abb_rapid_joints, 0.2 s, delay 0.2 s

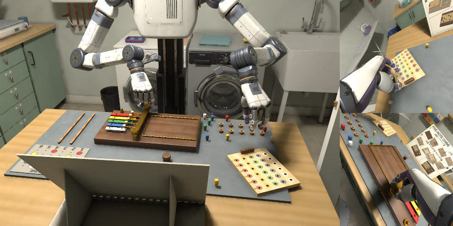R joints 10 34 -56 132 5 -77 38, 346 -55 935, 1 0 -100, 88 47 0, 2, tips 0 35 124, 29 61 126, 6 45 69, -10 42 61, -22 41 56. L joints 24 46 -28 106 22 -81 54, 561 342 988, -1 0 -100, -91 -41 1, 12, tips 11 -26 124, 21 -72 125, 6 -34 78, -12 -67 121, -18 -33 68. Torso joints 840. Base. Camera 1418 181 1490, -87 -11 -48, -12 99 -2
T_ROB_R: MoveAbsJ [9.8,33.8,-55.9,132.4,4.7,-77.3,38.0], vmax, fine, tool0;
T_ROB_R: g_MoveTo 2.4;
T_ROB_R: Set_thumb [0.3,35.4,124.4];
T_ROB_R: Set_index [29.3,61.1,125.7];
T_ROB_R: Set_middle [6.4,44.5,69.4];
T_ROB_R: Set_ring [-10.2,42.0,61.1];
T_ROB_R: Set_little [-21.7,40.5,55.7];
T_ROB_L: MoveAbsJ [23.5,46.0,-27.7,105.9,22.2,-81.1,54.4], vmax, fine, tool0;
T_ROB_L: g_MoveTo 11.8;
T_ROB_L: Set_thumb [11.1,-26.1,124.4];
T_ROB_L: Set_index [21.1,-72.2,125.2];
T_ROB_L: Set_middle [5.8,-33.5,78.0];
T_ROB_L: Set_ring [-12.4,-66.5,121.2];
T_ROB_L: Set_little [-17.7,-32.7,67.8];
Set_torso [840.3];
Set_base [0.0,0.0,0.0];

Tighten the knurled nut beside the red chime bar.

T_ROB_R: g_MoveTo 0.1;
T_ROB_R: Set_thumb [11.6,40.1,123.0];
T_ROB_R: Set_index [21.8,54.7,122.8];
T_ROB_R: Set_middle [6.4,44.5,69.5];
T_ROB_R: Set_ring [-10.2,42.0,60.6];
T_ROB_R: Set_little [-21.1,40.6,55.1];
T_ROB_L: g_MoveTo 11.6;
T_ROB_L: Set_thumb [10.9,-26.3,124.4];
T_ROB_L: Set_index [21.1,-72.1,125.1];
T_ROB_L: Set_middle [5.8,-33.5,77.9];
T_ROB_L: Set_ring [-12.2,-66.2,120.6];
T_ROB_L: Set_little [-17.6,-32.7,67.7];
